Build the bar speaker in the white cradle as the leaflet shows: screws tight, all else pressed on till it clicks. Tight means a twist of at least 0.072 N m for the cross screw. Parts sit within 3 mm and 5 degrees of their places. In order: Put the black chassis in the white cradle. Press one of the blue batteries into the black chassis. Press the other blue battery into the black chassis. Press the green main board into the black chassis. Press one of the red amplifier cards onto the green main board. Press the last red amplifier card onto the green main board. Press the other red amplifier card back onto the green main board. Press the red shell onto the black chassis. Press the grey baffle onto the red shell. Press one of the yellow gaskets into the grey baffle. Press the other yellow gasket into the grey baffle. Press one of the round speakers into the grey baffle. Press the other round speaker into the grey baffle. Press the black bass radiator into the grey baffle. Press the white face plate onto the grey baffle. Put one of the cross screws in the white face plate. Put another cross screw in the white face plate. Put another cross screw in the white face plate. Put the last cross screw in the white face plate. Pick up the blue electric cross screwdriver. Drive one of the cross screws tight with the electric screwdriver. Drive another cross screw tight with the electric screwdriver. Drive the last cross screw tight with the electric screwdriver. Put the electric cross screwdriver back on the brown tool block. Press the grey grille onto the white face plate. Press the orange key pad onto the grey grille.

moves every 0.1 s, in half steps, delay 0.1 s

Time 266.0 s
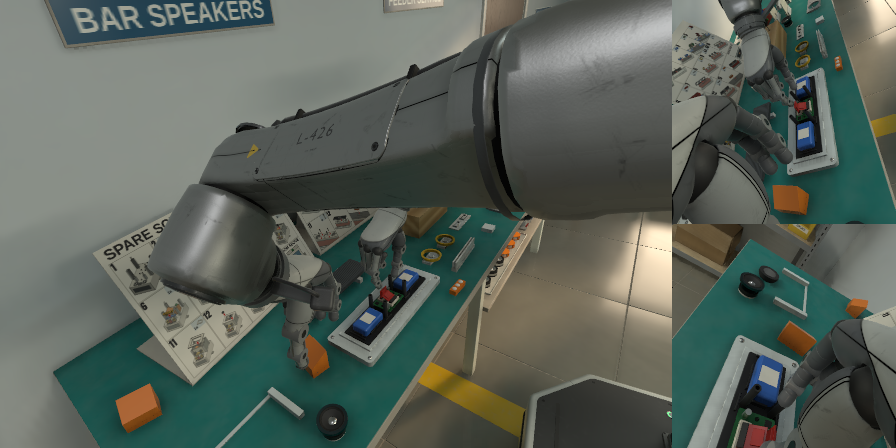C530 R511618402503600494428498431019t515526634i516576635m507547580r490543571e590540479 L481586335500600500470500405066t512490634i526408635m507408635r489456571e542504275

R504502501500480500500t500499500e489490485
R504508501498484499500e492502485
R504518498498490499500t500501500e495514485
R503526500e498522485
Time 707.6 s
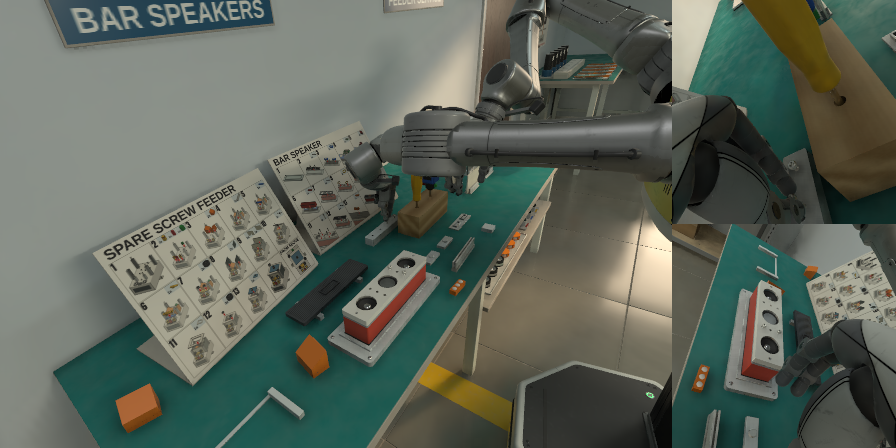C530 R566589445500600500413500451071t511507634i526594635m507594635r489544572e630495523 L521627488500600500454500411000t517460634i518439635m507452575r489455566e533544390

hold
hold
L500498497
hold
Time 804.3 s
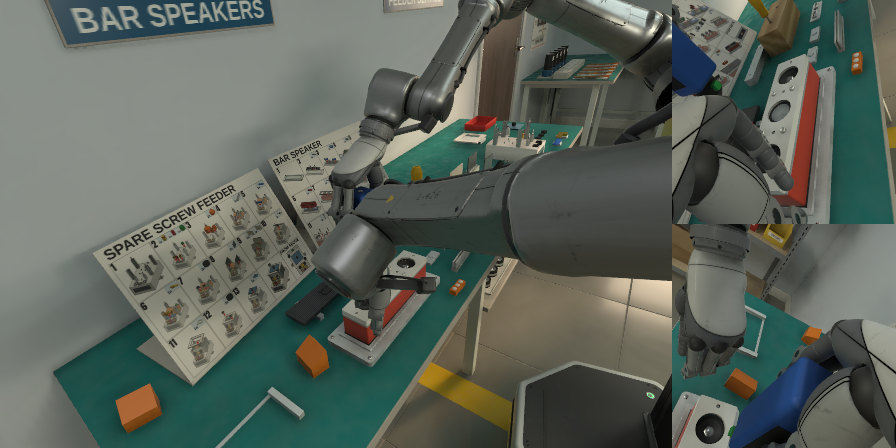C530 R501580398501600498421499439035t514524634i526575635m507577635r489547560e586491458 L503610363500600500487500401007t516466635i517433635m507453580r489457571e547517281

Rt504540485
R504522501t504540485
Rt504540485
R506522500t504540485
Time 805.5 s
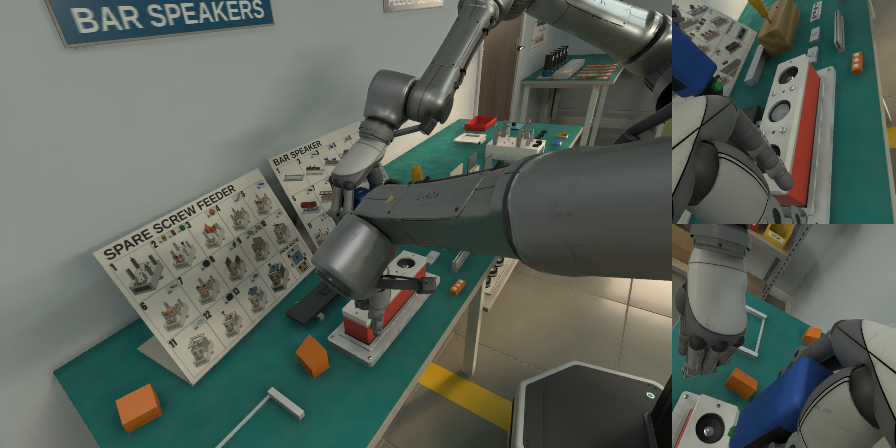C530 R501581398501600498421499439035t514524634i526575635m507577635r489547560e586491459 L503610363500600500487500401007t516466635i517433635m507453580r489457571e547517281

Rt504540485
Rt504540485
Rt504540485
Rt504540485
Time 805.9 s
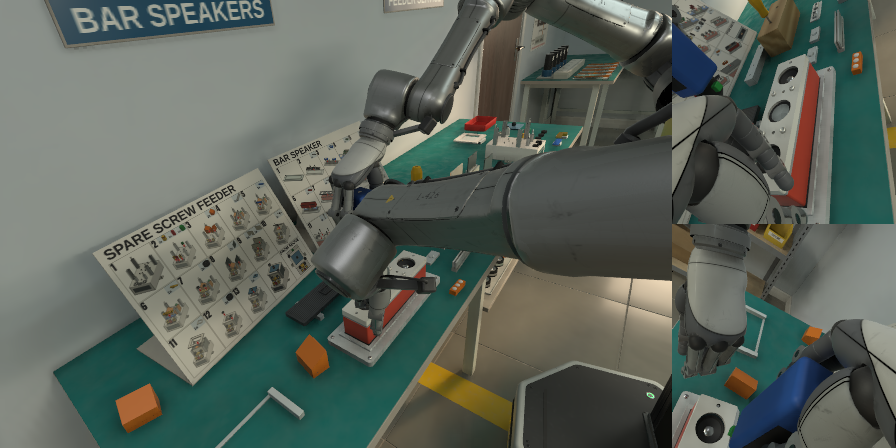C530 R500581398501600498421499439035t514524634i526575635m507577635r489547560e586491459 L503610363500600500487500401007t516466635i517433635m507453580r489457571e547517281

Rt504540485
Rt504540485
Rt504540485
Rt504540485
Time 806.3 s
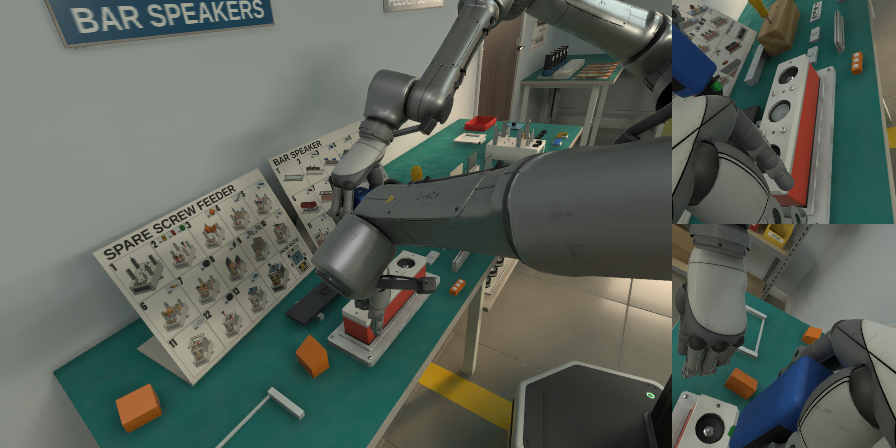C530 R501581398501600498421499439035t514524634i526575635m507577635r489547560e586491458 L503610363500600500487501401007t516466635i517433635m507453580r489457571e547517281

Rt504540485
Rt504540485
R507518501t504540485
R506504500t504540485
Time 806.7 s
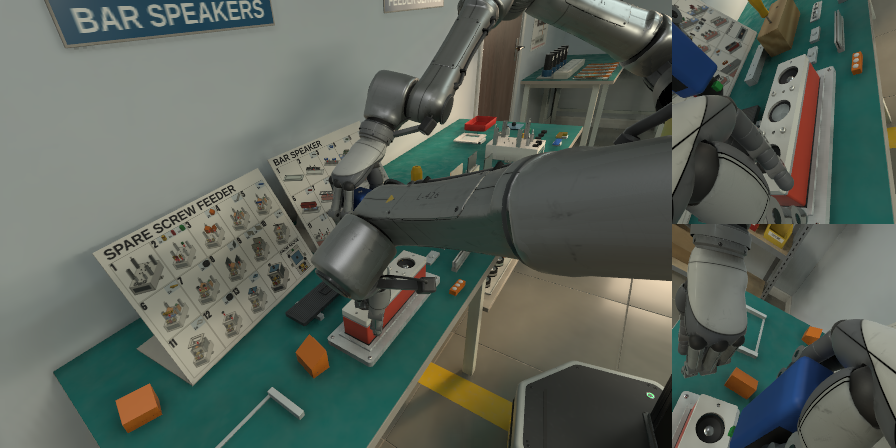C530 R501581398501600498421499439035t514524634i526575635m507577635r489547560e586491459 L503610363500600500487500401007t516466635i517433635m507453580r489457571e547517281

R504490501t504540485
R504482501t504540485
R506478500t504540485
R507482501t504540485
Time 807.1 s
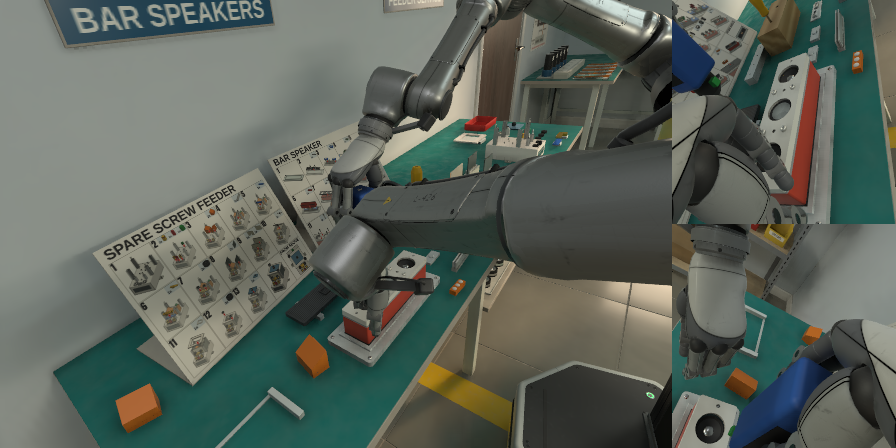C530 R501578398502600498421500439036t514524634i526575635m507577635r489547560e586490460 L502610363500600500487501401007t516466635i517433635m507453580r489457571e547517281

Rt504540485
Rt504540485
Rt504540485
Rt504540485
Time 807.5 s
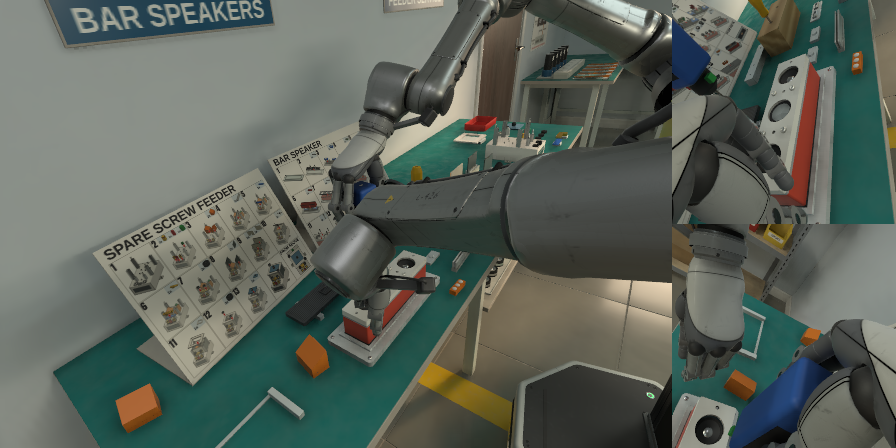C530 R501578398501600498421500439036t514524634i526575635m507577635r489547560e587490460 L503610363500600500487501401007t516466635i517433635m507453580r489457571e547517281

Rt504540485
R507494504t504540485
R512492508t504540485
R517490515t504540485
R523492523t504540485
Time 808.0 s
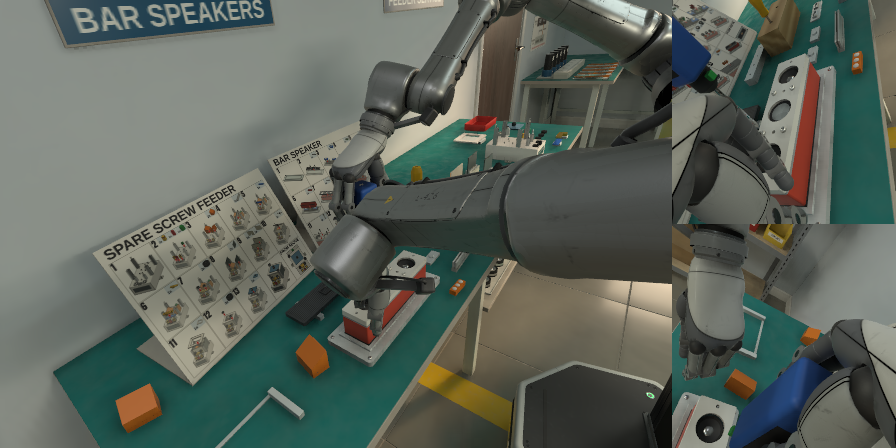C530 R502577399501600498421500439036t514524634i526575635m507577635r489547560e588488461 L503610363500600501487501401007t516466635i517433635m507453580r489457571e547517281

R526494528t504540485
R528496532t504540485
R529496534t504540485
R529498534t504540485e514484515
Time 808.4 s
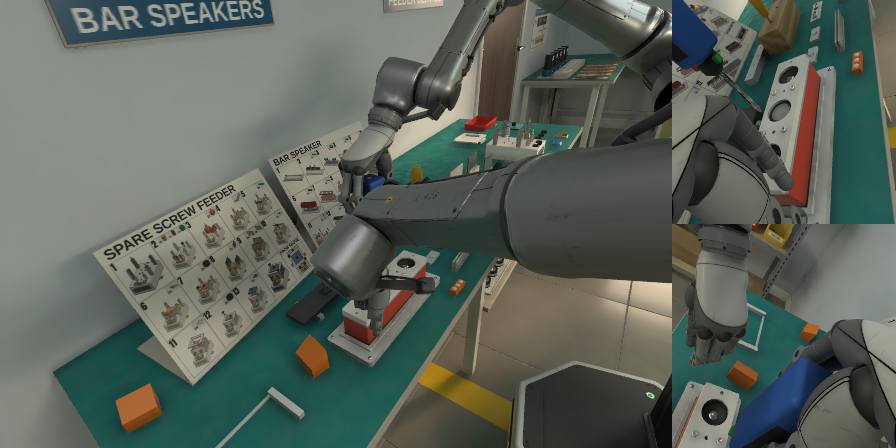C530 R507577405501600498421500439036t514524634i526575635m507577635r489547560e592483465 L503610363500600501487501401007t516466635i517433635m507453580r489457571e547517281

R529498531t504540485e514486512
R527498527t504540485e511490515
R523502523t504540485e507496514
R515508516t504540485e499504507
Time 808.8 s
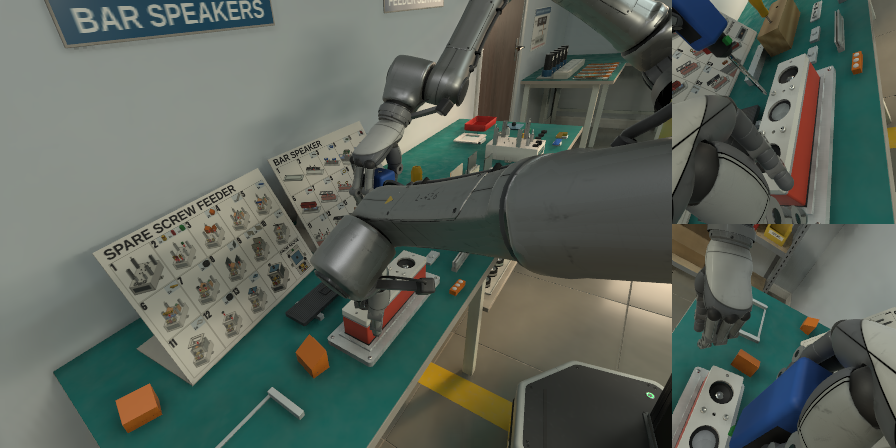C530 R512577411501600498421499439036t514524634i526575635m507577635r489547560e595479467 L503610363500600501487501401007t516466635i517433635m507453580r489457571e547517281

R509510508t504540485e495510503
Rt504540485e493510505
Rt504540485
Rt504540485
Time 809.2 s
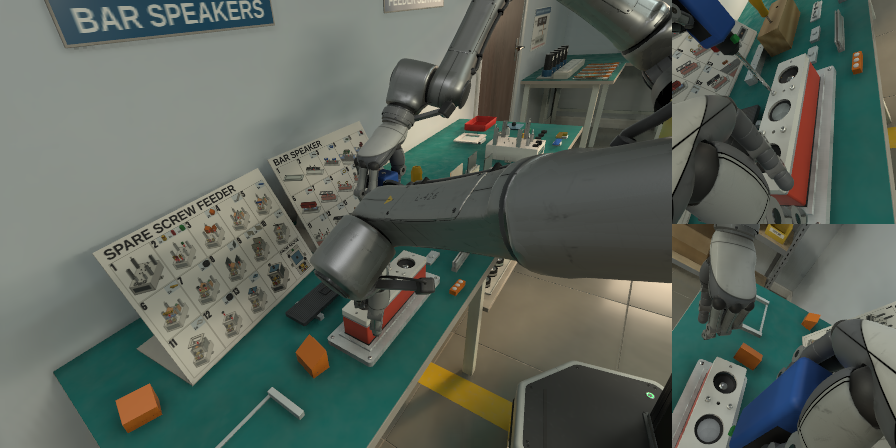C530 R513579413501600498421500439036t514524634i526575635m507577635r489547560e595479466 L503610363500600501487501401007t516466635i517433635m507453580r489457571e547517281

Rt504540485
R504500501t504540485
R506502500t504540486
R506504500t504540486
R506504500t504540485
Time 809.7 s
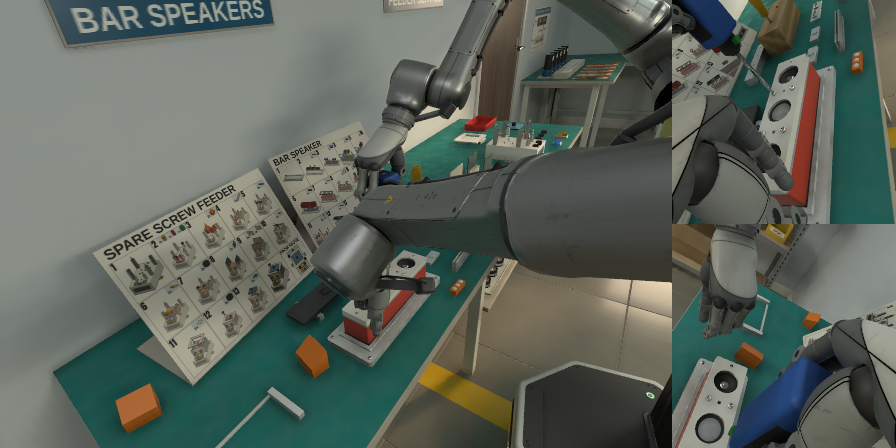C530 R513580413502600498421500439036t514524634i526575635m507577635r489547560e595479466 L503610363500600500487501401007t516466635i517433635m507453580r489457571e547517281

R504504501t504540485
R504504501t504540485
R503506500t504540485
R503512500t504540485
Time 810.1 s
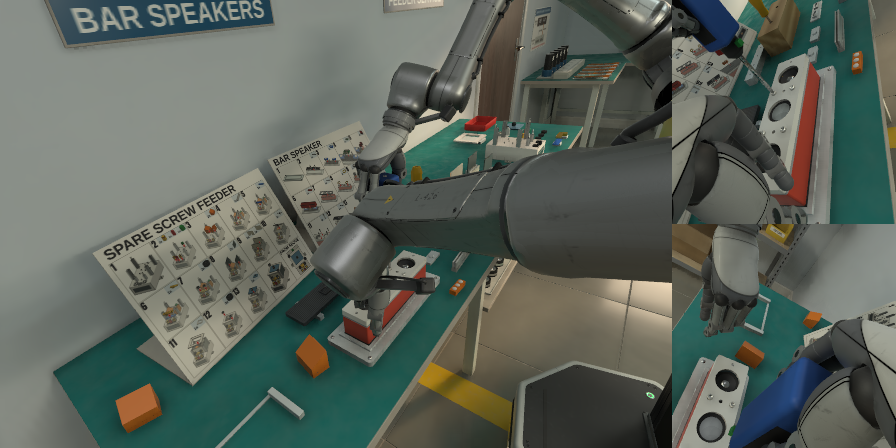C530 R513581413501600498421500439036t514524634i526575635m507577635r489547560e595479465 L503610363500600500487501401007t516466635i517433635m507453580r489457571e547517281

R504518501t504540485
R504524501t504540485
R504526501t504540485
Rt504540485
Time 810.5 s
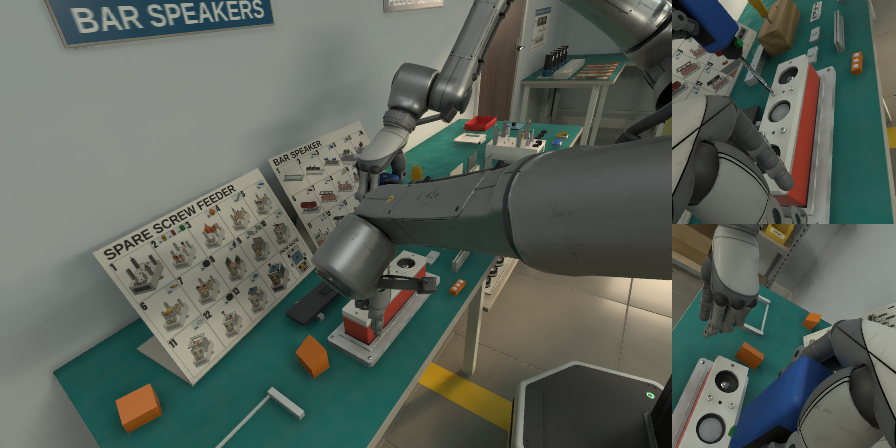C530 R513581413500600498421499439035t514524634i526575635m507577635r489547560e594479464 L503610363500600501487501401007t516466635i517433635m507453580r489457571e546517281

Rt504540485
Rt504540485
Rt504540485
Rt504540485
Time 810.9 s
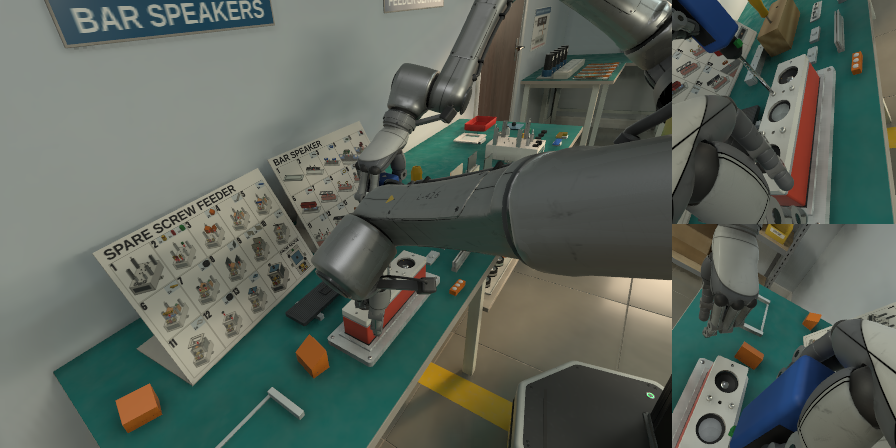C530 R513581413501600498421499439035t514524634i526575635m507577635r489547560e594479464 L503610363500600500487501401007t516466635i517433635m507453580r489457571e546518282

Rt504540485
Rt504540485
Rt504540485
Rt504540485
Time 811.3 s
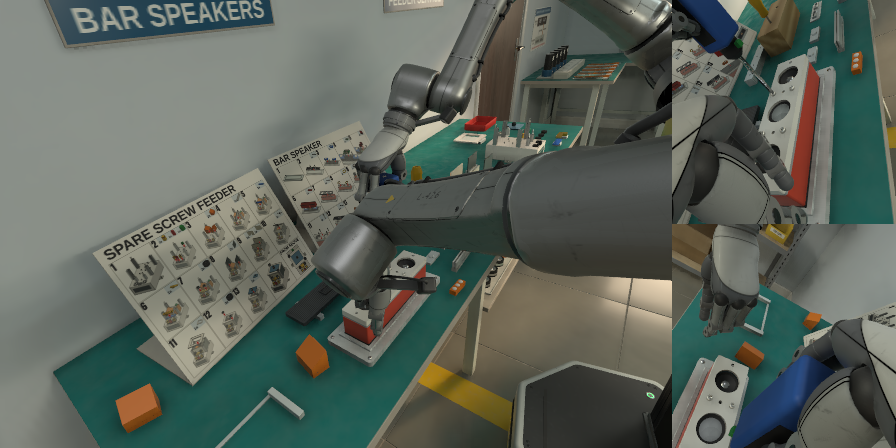C530 R513581413501600498421499439035t514524634i526575635m507577635r489547560e594479464 L503610363500600501487501401007t516466635i517433635m507453580r489457571e546518281

Rt504540485
Rt504540485
Rt504540485
Rt504540485
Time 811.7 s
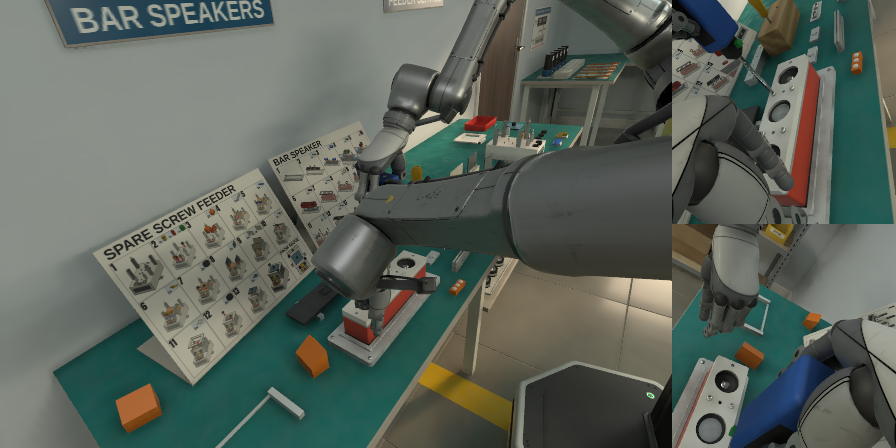C530 R513581413501600498421499439035t514524634i526575635m507577635r489547560e594479464 L503610363500600501487501401007t516466635i517433635m507453580r489457571e546517281

Rt504540485
Rt504540485
R506514502t504540485
R506500502t504540485
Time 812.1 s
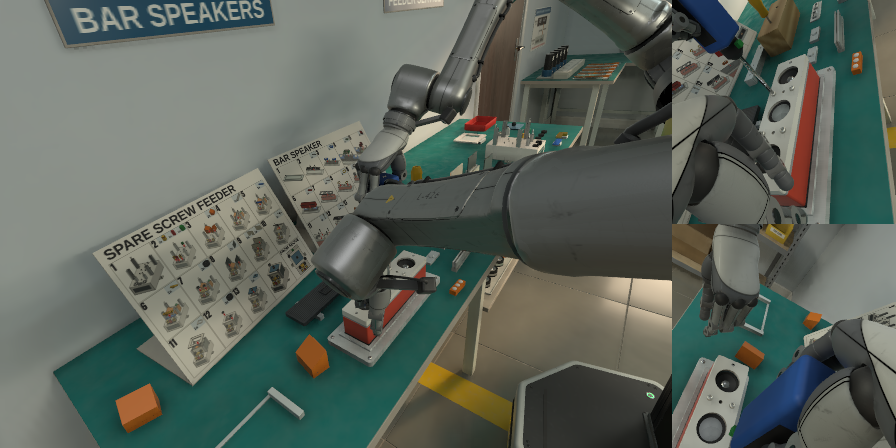C530 R513581413501600498421499439035t514524634i526575635m507577635r489547560e594479464 L503610363500600501487501401007t516466635i517433635m507453580r489457571e546517281

R504488501t504540485
R504484501t504540485
R504484501t504540485
Rt504540486
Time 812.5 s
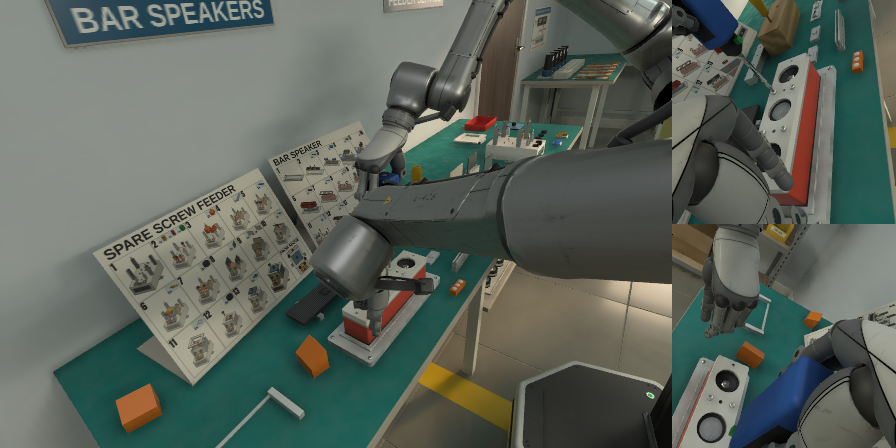C530 R513580413502600498421500439036t514524634i526575635m507577635r489547560e595479466 L502610363500600500487500401007t516466635i517433635m507453580r489457571e547517281

R506494500t504540486
Rt504540485
Rt504540485
R504490501t504540485
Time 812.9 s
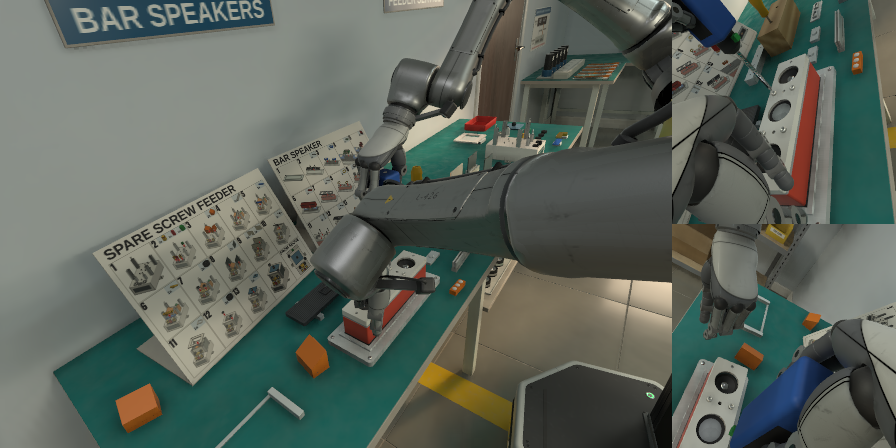C530 R513579413502600498421500439036t514524634i526575635m507577635r489547560e595478466 L503610363500600501487501401007t516466635i517433635m507453580r489457571e547517281

R504476501t504540485
R512470511t504540485
R524474524500498500500t504540485
R535484539t504540485
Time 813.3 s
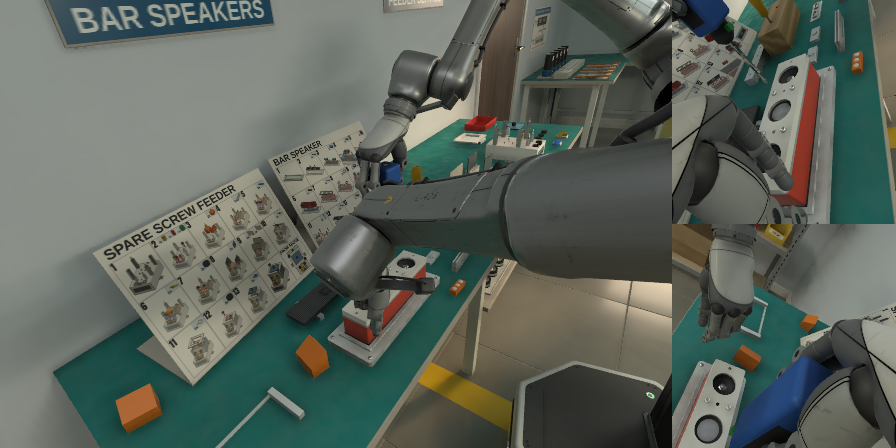C530 R515574415501600498421500439036t514524634i526575635m507577635r489547560e598477471 L503610363500600501487501401007t516466635i517433635m507453580r489457571e547517281

R543492548500496500500t504540485
R547498552502496501500t504540485
R547500552502496501500t504540485
R549500551501496498500t504540485
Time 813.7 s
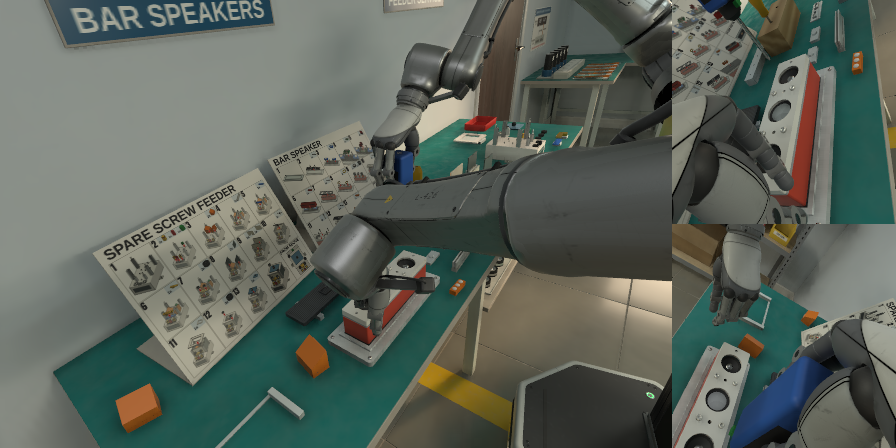C530 R524574426500600499423499437036t514524634i526575635m507577635r489547560e606472479 L503610363500600501487501401007t516466635i517433635m507453580r489457571e547517281

R547500552501496498500t504540485e529504555
R548502555500496500500t504540485
R549502553500496500500t504540485
R548502555501496498500t504540485
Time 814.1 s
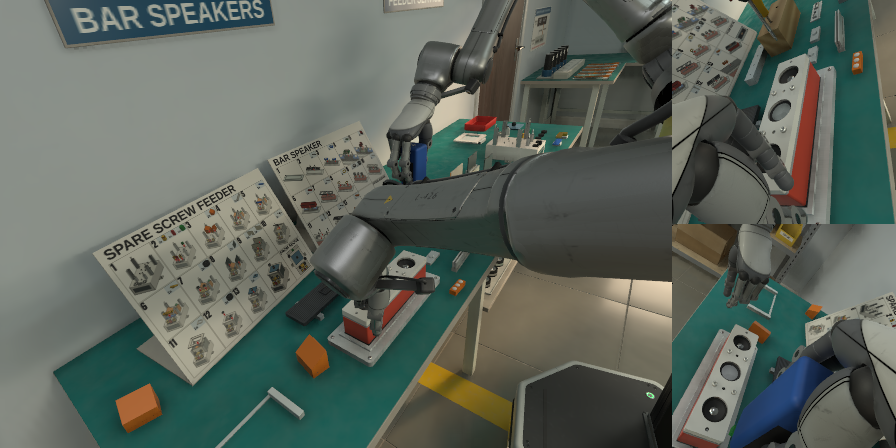C530 R533574438500600499425499434036t514524634i526575635m507577635r489547560e614471490 L503610363500600501487501401007t516466635i517433635m507453580r489457571e547517281

R546502557501496498500t504540485
R542502558500496500500t504540485
R542502558500496500500t504540485e542536574
R541500557498496499500t504540485e544538571
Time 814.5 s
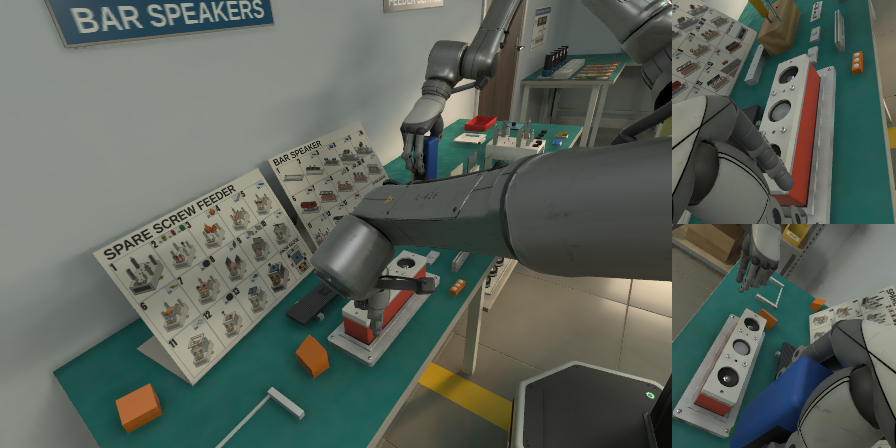C530 R542575451500600499427500432036t514524634i526575635m507577635r489547560e624476505 L503610363500600501487501401007t516466635i517433635m507453580r489457571e547517281

R539500558500496497500t504540485e546542569
R539500558501496498500t504540485
R539500558500496500500t504540485
R539500558500496500500t504540485
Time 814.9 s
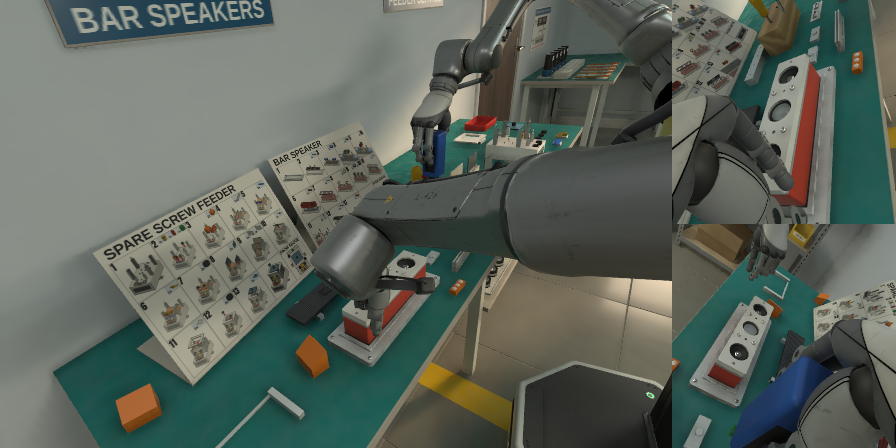C530 R550576463500600499429500430036t514524634i526575635m507577635r489547560e635483518 L503610363500600501487501401007t516466635i517433635m507453580r489457571e547517281

R541500560500496500500t504540485
R539500558500496497500t504540485e549534538
R539502558500496497500t504540485e546530532
R538500557500496500500t504540485e547530531
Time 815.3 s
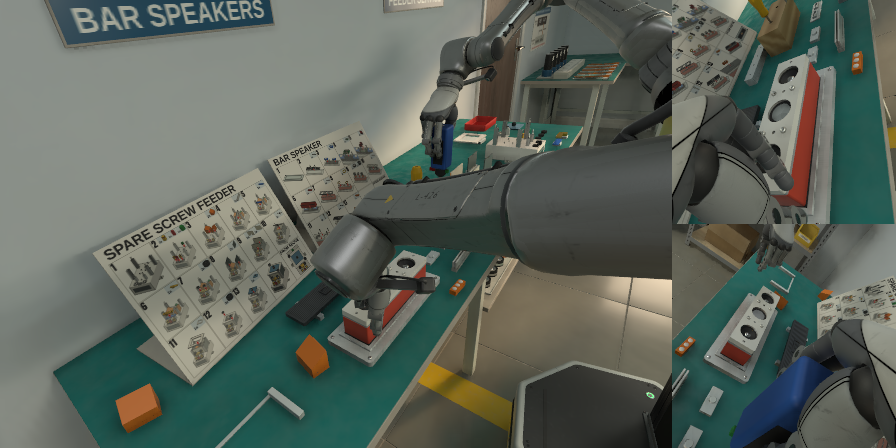C530 R559577478501600499431500428036t514524634i526575635m507577635r489547560e648490528 L503610363500600501487501401007t516466635i517433635m507453580r489457571e547517281

R538500557500496500500t504540485e549528527
R535502560501496498500t504540485e542528521
R529500560501496498500t504540485e535528518
R508500560500494500500t504540485e512524513
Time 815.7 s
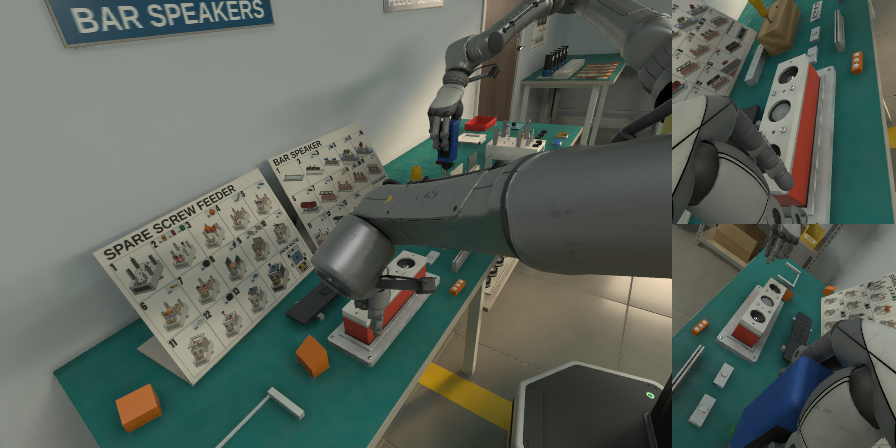C530 R565577491500600499434500425036t514524634i526575635m507577635r489547560e659496533 L503610363500600500487500401007t516466635i517433635m507453580r489457571e547517281

R482504556500494500500t504540485
R464504551501494498500t504540485
R459504547501496498500t504540485
R469508532500496500500t504540485
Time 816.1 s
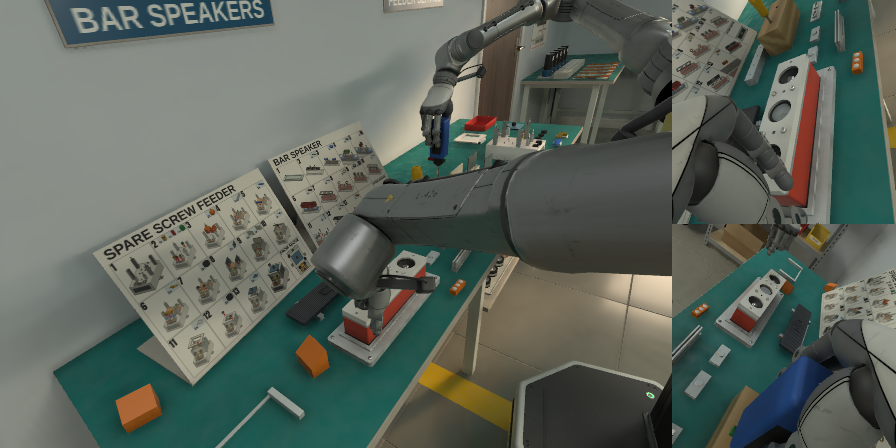C530 R558579501501600499437500423036t514524634i526575635m507577635r489547560e654501535 L503610363500600500487500401007t516466635i517433635m507453580r489457571e547517281

R487516515t504540485
R499514504t504540485
Rt504540485
Rt504540485
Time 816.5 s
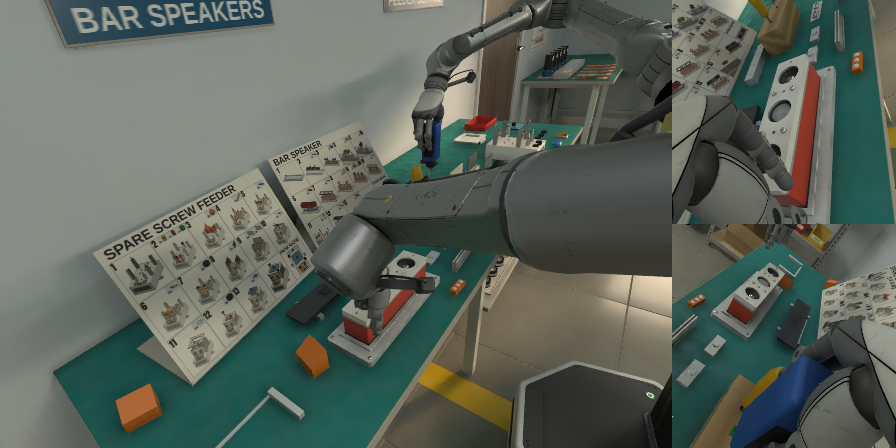C530 R556582503501600499437500422036t514524634i526575635m507577635r489547560e652504535 L503610363500600500487500401007t516466635i517433635m507453580r489457571e547517281

R501496498t504540485
Rt504540485
Rt504540485
Rt504540485
R504500501t504540485
R504502501t504540485
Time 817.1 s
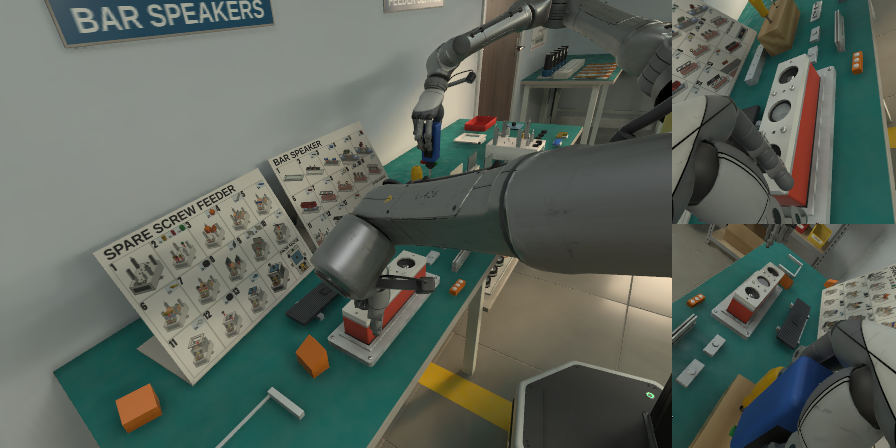C530 R556582503501600499437500422036t514524634i526575635m507577635r489547560e652504535 L503610363500600500487500401007t516466635i517433635m507453580r489457571e547517281

R503508500t504540485
R503512500t504540485e489502498
R503516500t504540485
R503520500t504540485
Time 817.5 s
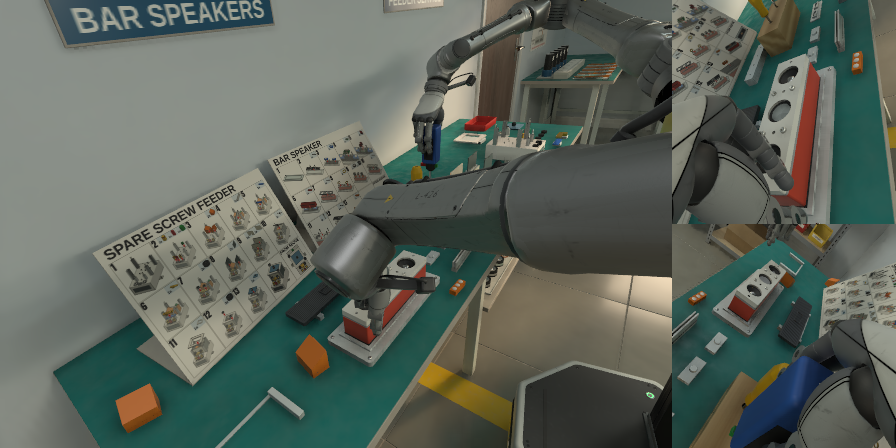C530 R557585503501600499437500422036t514524634i526575635m507577635r489547560e651504535 L503610363500600500487500401007t516466635i517433635m507453580r489457571e547517281

R503524500t504540485
R503526500t504540485
R503526500t504540485
R501524498t504540485
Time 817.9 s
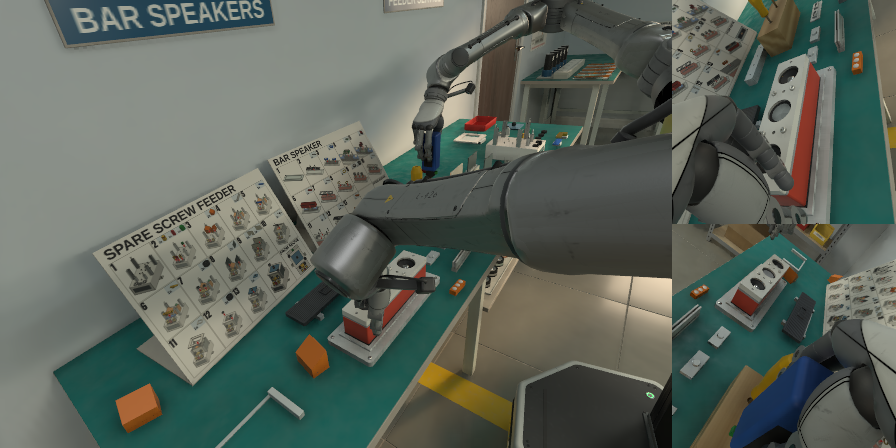C530 R557591504501600499437500422036t514524634i526575635m507577635r489547560e649507536 L503610363500600500487500401007t516466635i517433635m507453580r489457571e547517281

R501524498t504540485
R503522500t504540485
R503518500t504540485e487506499
R504516498t504540485
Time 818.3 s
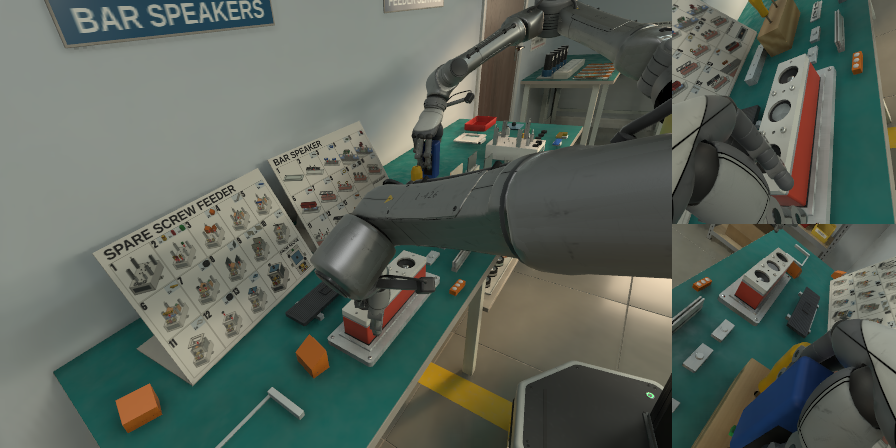C530 R556597504501600499437500422036t514524634i526575635m507577635r489547560e648509536 L503610363500600500487500401007t516466635i517433635m507453580r489457571e547517281

R503512500t504540485
R503508500t504540485
Rt504540485
Rt504540485
